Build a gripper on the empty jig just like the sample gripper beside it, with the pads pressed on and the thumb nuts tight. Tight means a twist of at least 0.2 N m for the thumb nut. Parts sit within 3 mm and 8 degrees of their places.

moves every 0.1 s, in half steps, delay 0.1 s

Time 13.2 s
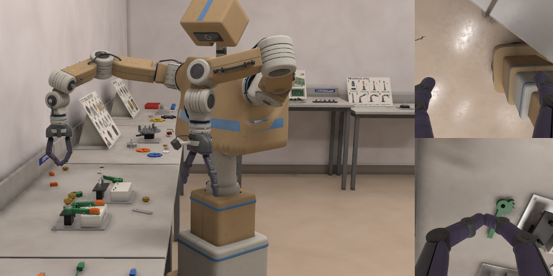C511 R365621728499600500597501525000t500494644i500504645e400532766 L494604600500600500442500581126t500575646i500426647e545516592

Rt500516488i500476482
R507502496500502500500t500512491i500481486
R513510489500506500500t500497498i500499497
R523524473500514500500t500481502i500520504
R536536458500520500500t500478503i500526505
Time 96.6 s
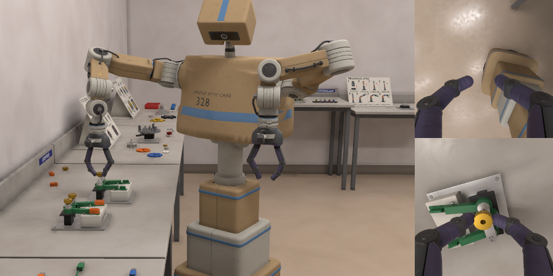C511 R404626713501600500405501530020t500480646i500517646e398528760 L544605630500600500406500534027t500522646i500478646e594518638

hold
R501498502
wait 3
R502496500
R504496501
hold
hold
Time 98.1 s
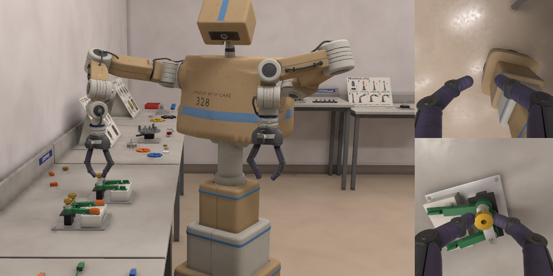C511 R404627713500600500405500530021t500481645i500518647e398529759 L544605630500600500406500534027t500522646i500478646e594518638

R501504502
R501504502
R501506502
hold
Rt500508497i500488495
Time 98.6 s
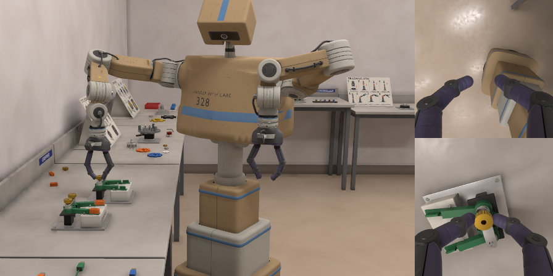C511 R404629713500600500405500530020t500481645i500518647e398530759 L544605630500600500406500534027t500522646i500478646e594518638

Rt500509497i500486495
Rt500508497i500489496
Rt500505498i500494498
R499498504500512500500
R499500504500534500500t500505499i500495499
R499500504500562500500
R499498504500588500500t500506498i500494498
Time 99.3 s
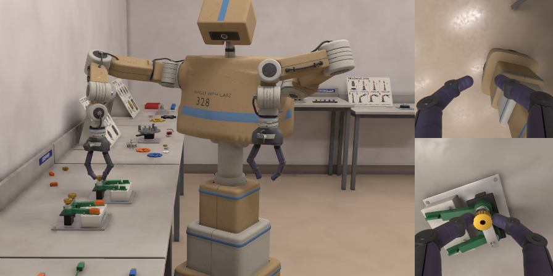C511 R404629713500600500408500540021t500480645i500518646e398531759 L544605630500600500406500534027t500522646i500478646e594518638

R499500504500604500500t500508498i500492498
R501500504500612500500t500509497i500490497
R501500504500612500500t500509497i500489496
R501498504500614498500t500510496i500487495
R501498504500614498500t500511496i500485495
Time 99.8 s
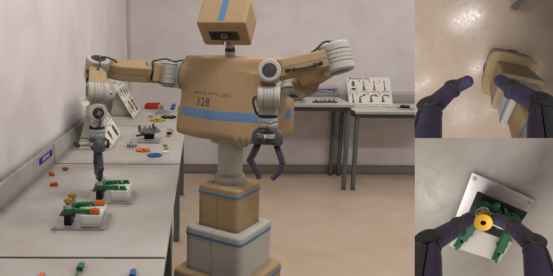C511 R403629713500600500473500596020t500481645i500518646e396535761 L544605630500600500406500534027t500522646i500478646e594518638

R501500504500614500500e500512500
R503498505500610500500e501498494
R503498503500610500500 Le496498499
R503500503500614500500e503502497
R503500503500614500500e503496495
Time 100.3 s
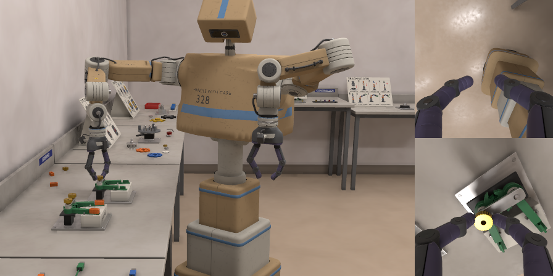C511 R403629714500600500567500575020t500482645i500518647e396537762 L544604630500600500406500534027t500522646i500478646e594517638

R504496501500610500500
R504496501500612498500e503500495
R502496500500614498500e504496493
R502496500500614500500
R502498499500614500500e501502494
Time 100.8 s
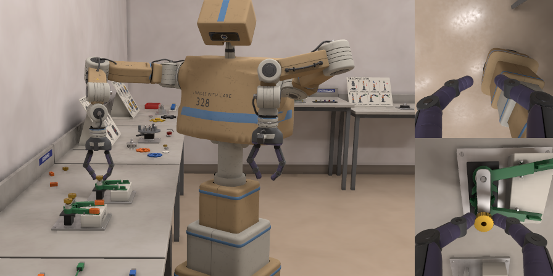C511 R404630714501600500599499484020t500482645i500518647e396537762 L544605630500600500406500534027t500522646i500478646e594518638

R500498498500614500500e501502494
R500498498500612500500
R500498500500614500500e503498495
R498496500500610500500
R498496500500610500500e501500494
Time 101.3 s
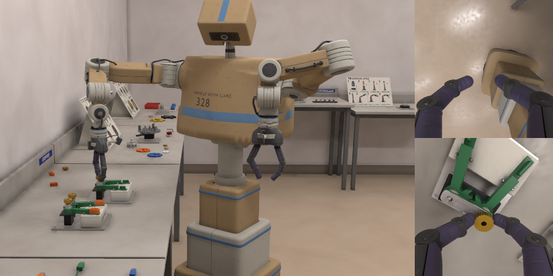C511 R405630713500600500539500408020t500482645i500518647e396537761 L544605630500600500406500534027t500522646i500478646e594518638

R498498500500614500500e501500494
R498498500500614500500e501500494
R498498501500598500500
R495496503500578500500
R497498503500552500500t500505498i500492497
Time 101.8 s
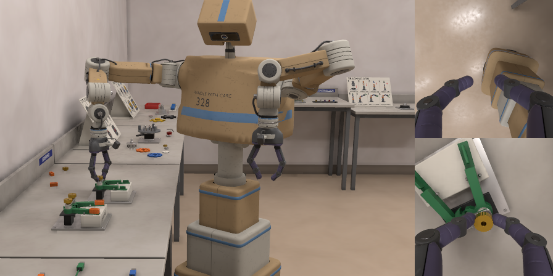C511 R405630713500600500447500415020t500482645i500518647e396538761 L544605630500600500406500534027t500522646i500478646e594518638

R497498503500526500500t500501500i500499500
Rt500498500i500502500
R496496507t500496500i500504500
R498496508500486500500i500504500e500488498
R499496504500466500500e504488493
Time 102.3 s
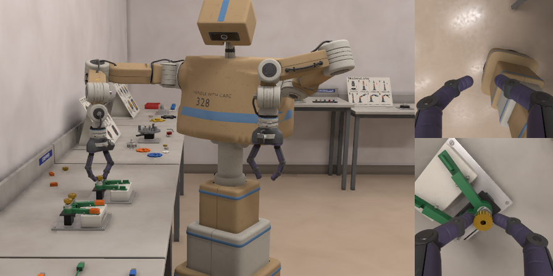C511 R404630713500600500428500431025t500478646i500520647e396539762 L544605630500600500406500534027t500522646i500478646e594518638

R501496502500438500500i500503500
R501498502500412500500
R501496502500396500500
R501496502500392500500
R501498502498388500500e507482489
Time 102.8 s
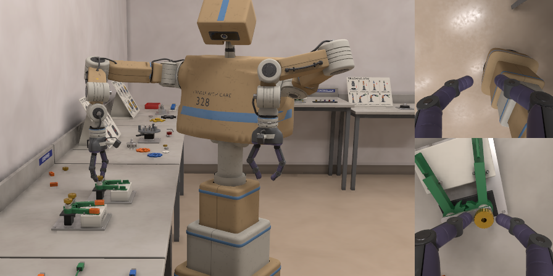C511 R404629713500600500480500402031t500477646i500524647e396536761 L544605630500600500406500534027t500522646i500478646e594518638

R501498502498386500500
R501496502500390502500
R501496502500390502500
R501498502500390500500
R502498500500386500500
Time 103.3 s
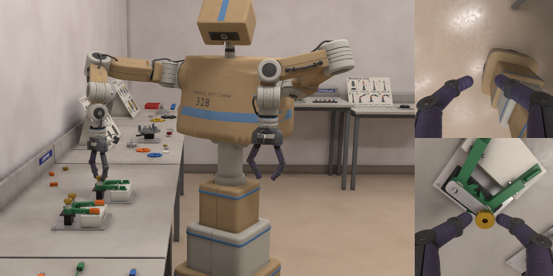C511 R404629713500600500571500429031t500477646i500524647e397532760 L544605630500600500406500534027t500522646i500478646e594518638

R501498502498390500500
R501496502498388500500
R500496502500390500500e501504494
R501498502500388502500
R501500502498388501500
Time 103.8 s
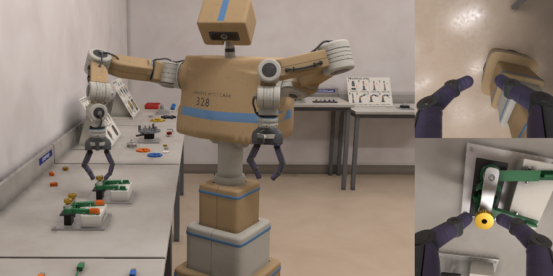C511 R404629713501600500598499522031t500477646i500524647e398530759 L544605630500600500406500534027t500522646i500478646e594518638

R501496502498388500500e500502498
R500496502500390500500
R500498502500388500500e501506494
R502498500500388502500
R501498502498390501500e500502498
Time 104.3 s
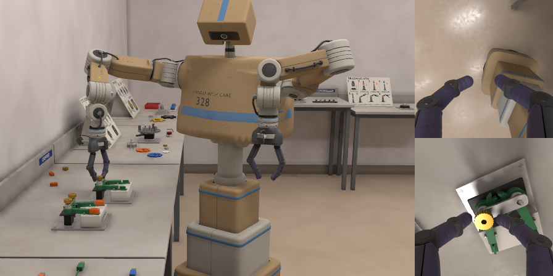C511 R404629713501600500534500594031t500477646i500524647e398530759 L544605630500600500406500534027t500522646i500478646e594518638

R501496502498390500500e500502498
R501498504500388500500
R501498502500388500500e501504494
R501498502498388500500
R501498502498390500500e500502498
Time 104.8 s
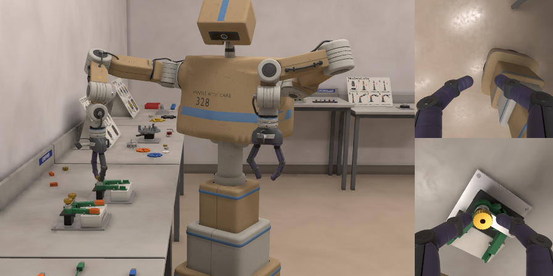C511 R404629713501600500432500573031t500477646i500524647e398530759 L544605630500600500406500534027t500522646i500478646e594518638

R500496502498390501500e500504498
R501498502500400502500
R501498502500420500500
R502496500500448500500t500504501i500494500
R500496502500478500500
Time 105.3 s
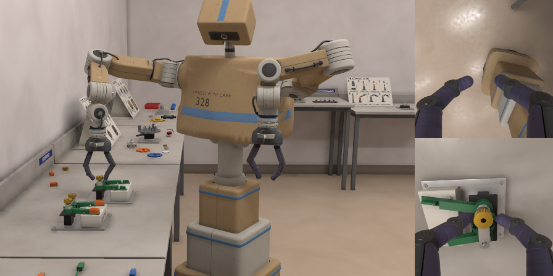C511 R404629713500600500400500502031t500477646i500524647e398530759 L544605630500600500406500534027t500522646i500478646e594518638

R501498502500494500500t500504500i500494499
Rt500501500i500494500
Rt500502499i500498499
Rt500506498i500492497
Rt500510497i500487495
R500498502500512500500t500512496i500483494
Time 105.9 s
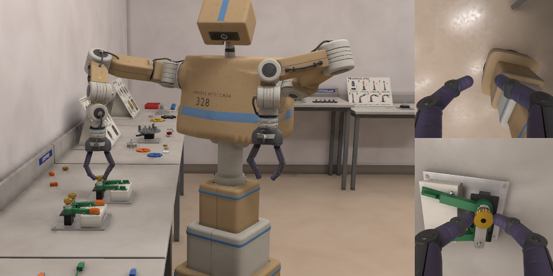C511 R404629713500600500400500492021t500480646i500518647e398529759 L544605630500600500406500534027t500522646i500478646e594518638

R500496502500534500500
R500496502500560500500i500484494
R501498502500588500500t500512496
R501498502500604500500
R501498502500612500500
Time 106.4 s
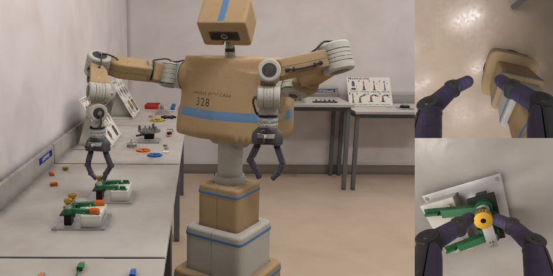C511 R404629713501600500413501550020t500481646i500517646e397532760 L544605630500600500406500534027t500522646i500478646e594518638

R500498502500610500500
R500498502500612500500
R500498502500612500500e500512498
R500498502502612500500
R500498502502612500500
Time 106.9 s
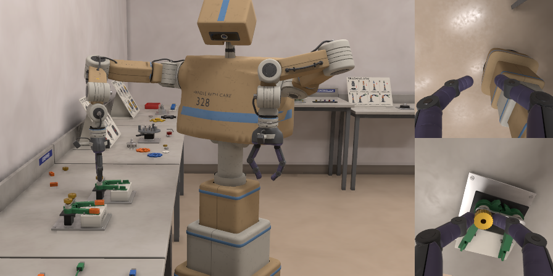C511 R404629713501600500484500599020t500481646i500517646e396536761 L544605630500600500406500534027t500522646i500478646e594518638

R500498502500612500500
R500498502500612500500e501498496
R500498502500612500500
R500498502502610500500e502498492
R499498504500610500500e503498497
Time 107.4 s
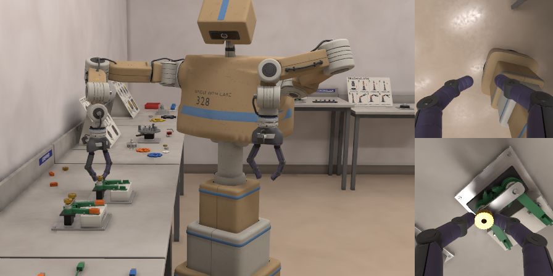C511 R404630713500600500575500566020t500482646i500518647e396537761 L544605630500600500406500534027t500522646i500478646e594517638

R499498504500610500500
R499498504500612500500e500504498
R499498504502612499500e502498492
R501498502500612498500
R501498502500612500500e501496496
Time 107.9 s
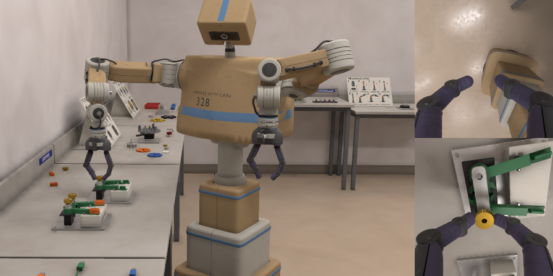C511 R404630713501600500596499473020t500482646i500518647e396537761 L544605630500600500406500534027t500522646i500478646e594518638

R501498504500610500500
R501498502502610500500
R500498502500612498500e501498496
R500498502500612500500
R501498502500612500500e503504497
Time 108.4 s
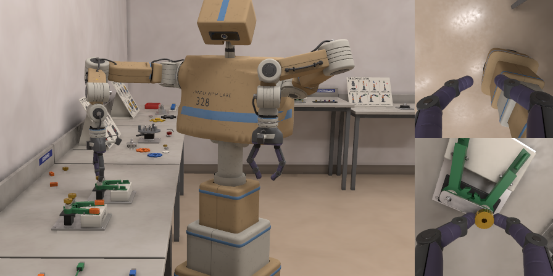C511 R404630713501600500531500405020t500482646i500518647e396538761 L544605630500600500406500534027t500522646i500478646e594518638

R501498502500612500500e501496496
R500498502500612500500
R500498502500600500500
R500498502500578500500
R500498502500552500500t500505498i500491497
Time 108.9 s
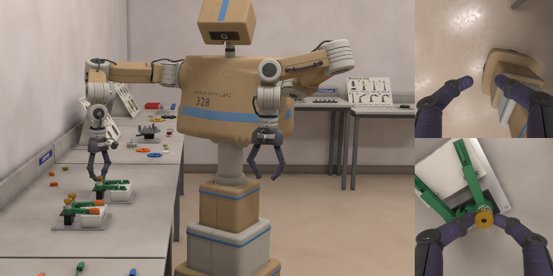C511 R404630713500600500441500419020t500482646i500518647e396538761 L544605630500600500406500534027t500522646i500478646e594518638

R500498502500524500500t500501500i500500501
Rt500498500i500502500
Rt500497500i500504500
R501496502500486500500t500496499i500505499
R501496502500466500500t500497500i500504500e501492494
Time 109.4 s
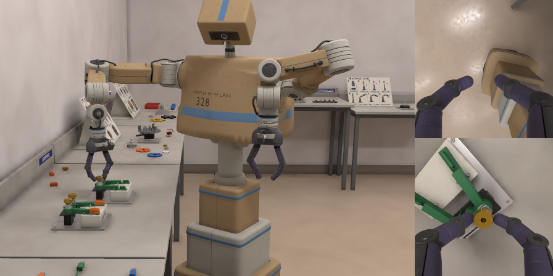C511 R404630713500600500429500429026t500478646i500521647e396539761 L544605630500600500406500534027t500522646i500478646e594518638

R501496502498438500500
R501498502498412500500
R501498502500394500500e504484491
R501498502500390500500
R502496500500388500500
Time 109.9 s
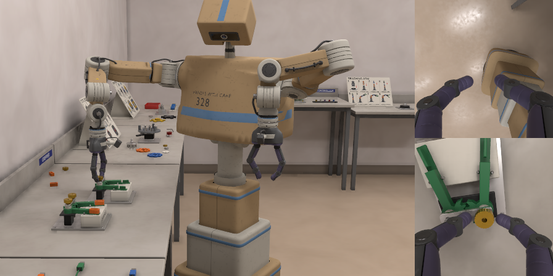C511 R404630713500600500491500400031t500476646i500524647e396537761 L544605630500600500406500534027t500522646i500478646e594518638

R501496502500388500500
R501498502498390501500e504484493
R501498502498386500500
R501498502500386500500
R501498502500388500500
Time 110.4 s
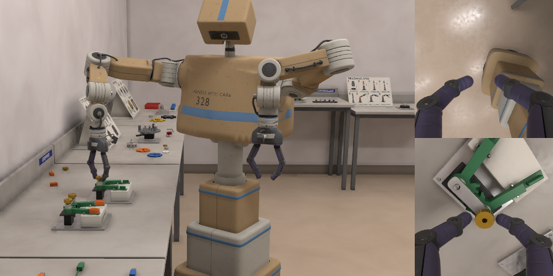C511 R404630713501600500579499439031t500476646i500524647e397532760 L544605630500600500406500534027t500522646i500478646e594517638

R501496502498390501500
R501496502498386501500
R501498502500388502500e504498493
R500498500500390500500e501506494
R500498502500388500500
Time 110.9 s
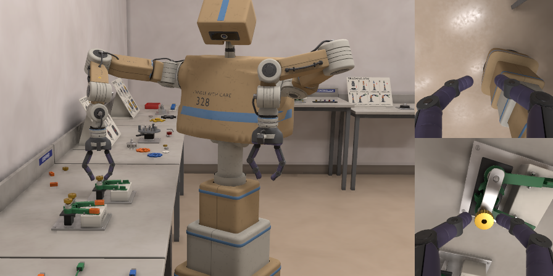C511 R404630713500600500594500533031t500476646i500524647e398530759 L544605630500600500406500534027t500522646i500478646e594518638

R501496502500388500500e501502496
R501498502500388500500
R501498502498390500500e498508501
R501496502498390501500
R501498504498388501500
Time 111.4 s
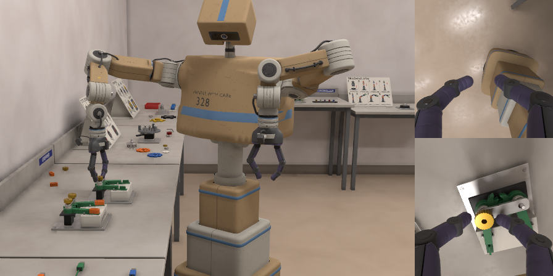C511 R404629713501600500524500597031t500476646i500524647e398531759 L544605630500600500406500534027t500522646i500478646e594518638

R500498502500388502500e501504496
R500498500500388500500
R501498502500388500500e501504496
R501496502498390500500
R501498502500388500500
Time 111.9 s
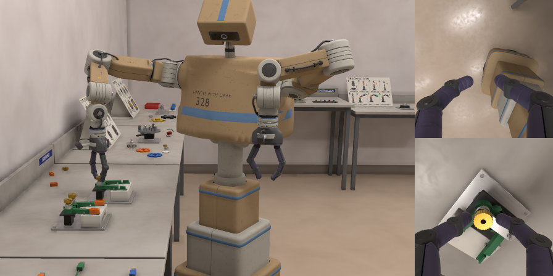C511 R404630713500600500431500573031t500476646i500524647e398531759 L544605630500600500406500534027t500522646i500478646e594518638

R501496502500388500500
R501496502500402500500
R501496502498420500500
R500498502498450500500t500506500i500494500
R500498502498476500500
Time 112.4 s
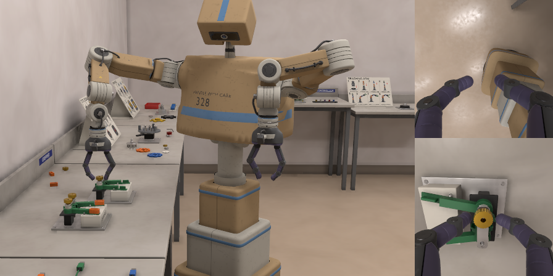C511 R404629713501600500400501497031t500476646i500524647e399528758 L544605630500600500406500534027t500522646i500478646e594518638

Rt500506500i500494500
Rt500500499i500494499
R501498502t500505498i500495498
Rt500509497i500490496
Rt500514496i500485494
R501498502500512500500i500484494
R500498502500532500500i500483494
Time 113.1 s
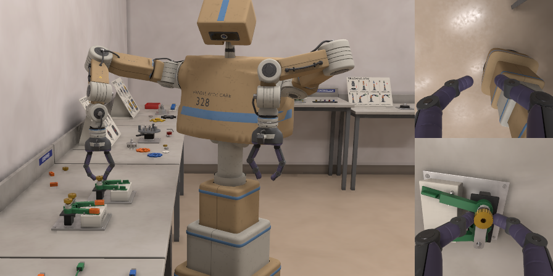C511 R404630713501600500400501492021t500481646i500518647e399528758 L544605630500600500406500534027t500522646i500478646e594518638

R500498502500560500500
R500498502502588500500
R500498502502606500500t500512495
R500498502500610500500
R501498502500612500500
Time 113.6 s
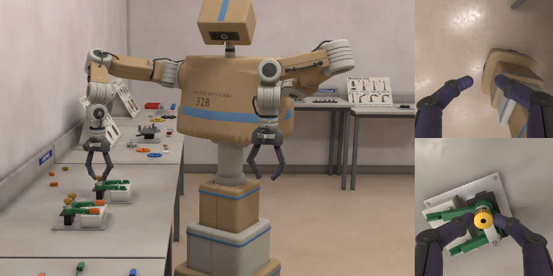C511 R404630713501600500412500548020t500481646i500518647e398530759 L544605630500600500406500534027t500522646i500478646e594518638

R500498502500612500500
R500498502500612500500
R500498502502612500500e499512498
R500498502502610500500
R500498502500612500500
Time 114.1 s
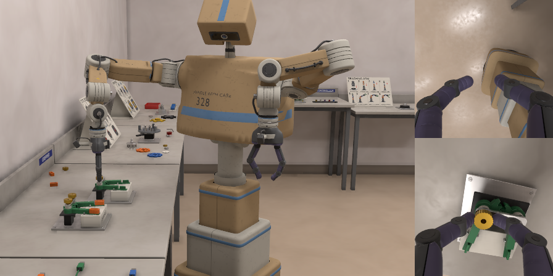C511 R404630713501600500493500600020t500481646i500518647e397535761 L544605630500600500406500534027t500522646i500478646e594518638

R500498502500610500500
R500498502500612500500
R500498502500612500500e501498496
R499498504500612500500
R500498502502612500500e502500492
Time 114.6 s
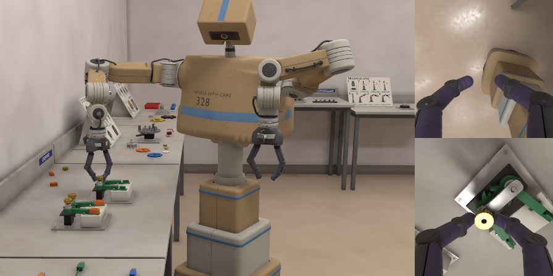C511 R404630713500600499586500552020t500482646i500518647e396537761 L544605630500600500406500534027t500522646i500478646e594517638

R500498502502610500500e502498492
R501498504500612500500
R501498504500610500500e498504500
R500498502500610498500e501494494
R500498502500612498500
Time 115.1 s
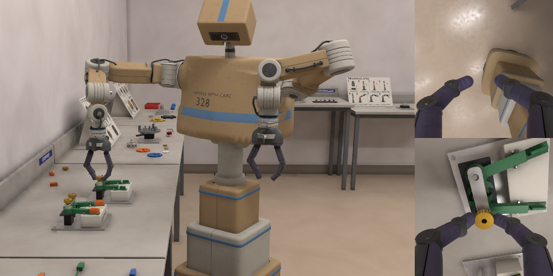C511 R404630713500600500594500466020t500482646i500519647e396538762 L544605630500600500406500534027t500522646i500478646e594518638

R501498502500612500500e501500496 Le494500500
R501498504502612500500e504498493
R501498502502610500500
R500498502500612500500e500506498
R500498502500610500500e501498496
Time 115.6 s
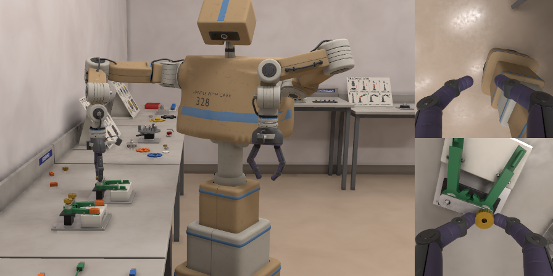C511 R404630713500600500522500403020t500482646i500518647e396538761 L544605630500600500406500534027t500522646i500478646e594517638

R501498502500610500500
R501498502500602500500t500510497i500482493
R500498502500578500500
R500498502500550500500t500505499i500491497
R501498502500524500500t500501499i500501500
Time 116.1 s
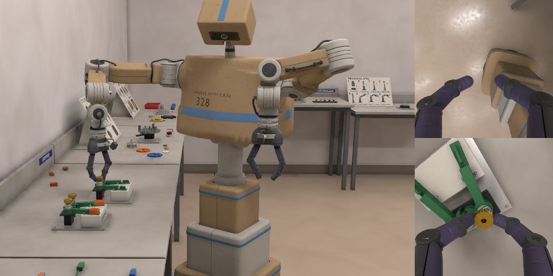C511 R404630713500600500439500421020t500481646i500518647e396539762 L544605630500600500406500534027t500522646i500478646e594517639

Rt500499499i500503500
Rt500497499i500505500
R500496502500486500500t500496500i500504500
R501496502500466500500e501492494
R501496502500438500500t500499500
